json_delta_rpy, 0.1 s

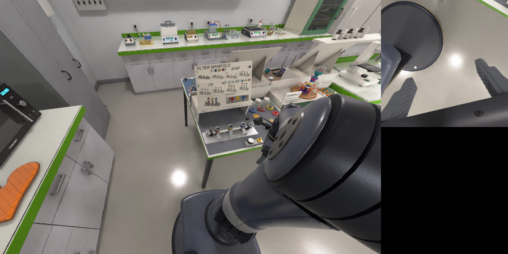R 258 -198 257, 0 0 -100, 76 -65 0, 86. Base. Head -6 49. Camera 17 144 751, 65 -7 -75, -11 -99 0

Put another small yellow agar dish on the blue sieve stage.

{"arm": {"position": {"x": -0.2, "y": -0.8, "z": -0.1}}, "base": {"forward": 0.0, "left": -11.3, "turn_left": 1.5}}
